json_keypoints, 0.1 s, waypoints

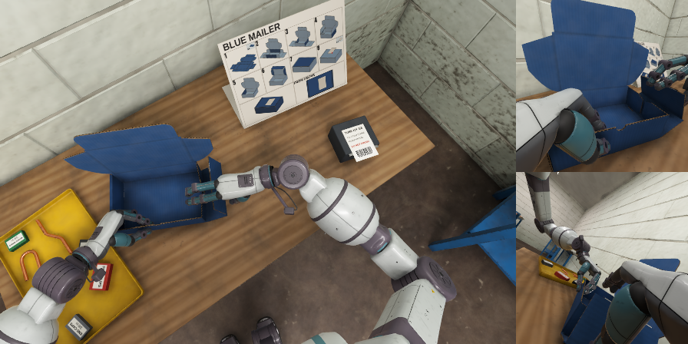R 544 -132 106, 19 60 -78, 22 75 62, 119, tips 21 -14 152, 30 129 154, 6 130 155. L 564 82 57, -9 -58 -81, -95 31 -11, 0, tips 22 -47 153, 30 -64 155, 5 -63 154. Base. Camera 286 -161 978, 30 -13 -94, -41 -91 0
{"right": {"points": [521.3, -203.1, 200.0, 528.1, -183.7, 62.9, 559.0, -79.6, 149.6], "thumb": [21.4, -13.8, 151.6], "index": [29.9, 129.1, 153.8], "middle": [5.7, 129.8, 154.5]}, "left": {"points": [574.7, 151.2, 154.5, 554.2, 85.2, 56.0, 573.1, 79.0, 58.2], "thumb": [22.1, -46.5, 152.6], "index": [29.7, -64.0, 154.7], "middle": [5.2, -62.7, 153.7]}, "base": [0.0, 0.0, 0.000]}

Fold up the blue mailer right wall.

{"right": {"points": [525.0, -197.2, 177.4, 532.7, -173.1, 41.0, 562.7, -71.9, 131.4], "thumb": [21.5, -14.2, 151.5], "index": [30.0, 130.0, 153.5], "middle": [5.7, 129.7, 154.5]}, "left": {"points": [573.1, 148.6, 149.3, 552.4, 82.8, 50.6, 571.2, 76.6, 52.8], "thumb": [25.0, -74.8, 140.7], "index": [28.6, -43.5, 144.9], "middle": [6.4, -54.5, 149.0]}, "base": [0.1, 0.2, 0.001]}
